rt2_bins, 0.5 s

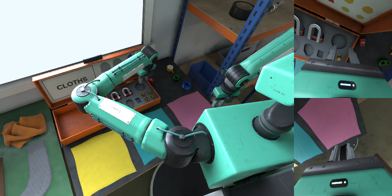R 300 -67 167, 0 0 -100, -1 -100 0, 27. L 579 267 106, 12 8 -99, 52 -86 0, 40. Base. Camera -92 422 842, 58 -16 -80, -19 -98 6

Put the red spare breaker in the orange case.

0 128 128 128 128 128 128 192 163 81 121 137 117 160 173 128 128 128
